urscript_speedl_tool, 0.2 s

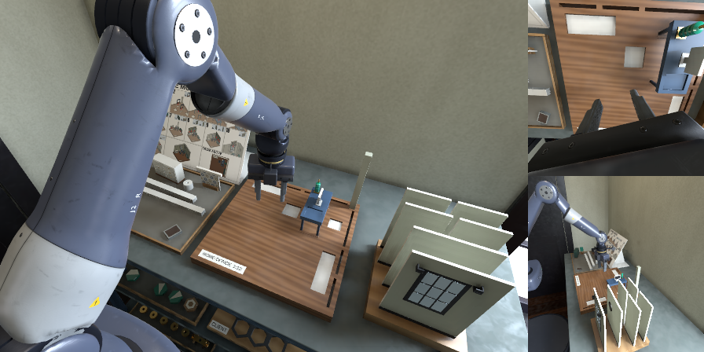R 23 525 536, 0 100 0, 100 0 -8, 52. Base. Camera 660, 1 65 76, 100 -1 0

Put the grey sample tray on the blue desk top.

speedl(in_tool([-0.034, -0.209, 0.034, 0.03, -0.01, -0.46]), a=5)
rq_move(134)
set_base([0.000, 0.000, 0.00])
